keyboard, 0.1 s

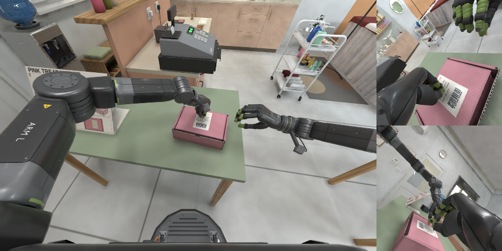R 205 428 365, -78 57 25, -54 -82 18, 20, tips 15 29 124, 21 64 126, 4 64 125, -13 65 122, -28 67 110. L 62 491 459, 0 100 0, -73 0 -69, 0, tips 14 -47 122, 21 -51 126, 4 -49 124, -12 -50 122, -28 -53 109. Base. Head 0 49. Camera 603, 0 77 63, 100 0 0

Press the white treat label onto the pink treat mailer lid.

L> f4 s7
